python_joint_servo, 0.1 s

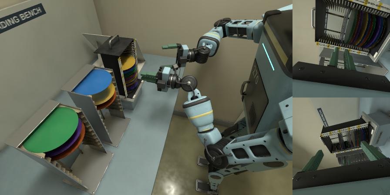R joints 75 55 -87 131 -27 -55 5, 505 -141 260, 93 37 0, 0 -1 -100, 110. L joints 36 -1 -40 110 -43 -59 -46, 560 37 262, 100 -1 0, 0 0 -100, 16. Torso joints 499. Base. Camera 361 543 694, 24 -64 -73, -95 -31 -4
right.servo_j([1.312, 0.964, -1.520, 2.284, -0.474, -0.952, 0.089])
right.gripper.move(0.110)
left.servo_j([0.622, -0.012, -0.696, 1.925, -0.754, -1.025, -0.802])
left.gripper.move(0.016)
torso.move(0.499)
base.move(0.000, 0.000, 0.000)

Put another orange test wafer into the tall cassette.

right.servo_j([1.312, 0.964, -1.520, 2.285, -0.474, -0.953, 0.089])
left.servo_j([0.597, 0.099, -0.630, 2.011, -0.653, -1.003, -0.828])
